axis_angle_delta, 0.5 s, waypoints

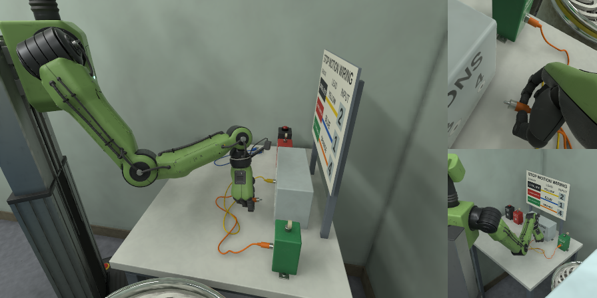R 529 -336 899, 35 23 -91, -50 -77 -39, 2, tips 17 34 106, 21 56 108, 7 45 63, -10 44 56. Base. Camera 237 -893 1406, 30 84 -45, 94 -35 -2

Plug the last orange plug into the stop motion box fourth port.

position: 1.6 -1.5 -0.2; rotation: 0.15 0.45 -0.88 3.6; gripper: 0.0; thumb: 0.1 0.9 -0.4; index: 0.0 -1.0 -0.6; middle: 0.0 0.0 0.0; ring: 0.0 0.0 0.0
base: 0.0 0.0 0.0
